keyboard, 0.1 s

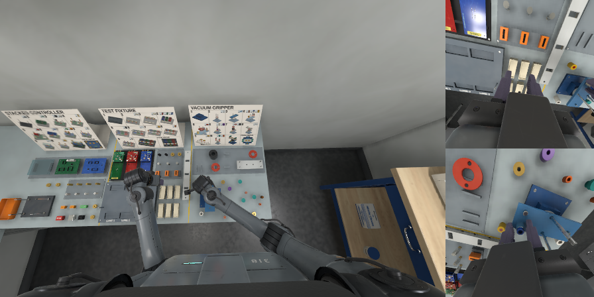R -96 901 55, 0 100 -1, 53 0 -85, 28. L -353 822 77, 0 100 0, 100 0 3, 36. Base. Camera 980, 0 95 31, 100 0 0

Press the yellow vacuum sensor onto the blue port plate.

R> r10 L> d1 z4
